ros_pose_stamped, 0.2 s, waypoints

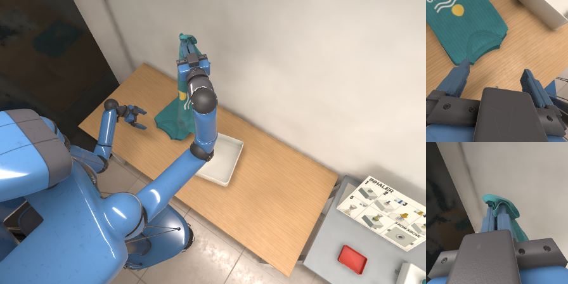R 600 -45 1779, 57 82 3, 82 -57 0, 8. L 487 293 1068, 41 -40 -82, -71 -71 -1, 94. Base. Camera 168 -511 2388, 32 27 -91, 63 -78 0
right_pose: {position: {x: 0.6004, y: -0.0447, z: 1.7792}, orientation: {x: -0.617, y: -0.321, z: -0.637, w: 0.333}}
right_gripper: {position: 0.0081}
left_pose: {position: {x: 0.4873, y: 0.2932, z: 1.0680}, orientation: {x: 0.882, y: -0.365, z: 0.277, w: 0.112}}
left_gripper: {position: 0.0940}
base: {forward: 0.0000, left: 0.0000, turn_left: 0.000}

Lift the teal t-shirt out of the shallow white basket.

right_pose: {position: {x: 0.6000, y: -0.0446, z: 1.7796}, orientation: {x: -0.616, y: -0.321, z: -0.638, w: 0.334}}
right_gripper: {position: 0.0064}
left_pose: {position: {x: 0.4870, y: 0.2933, z: 1.0682}, orientation: {x: 0.882, y: -0.365, z: 0.277, w: 0.112}}
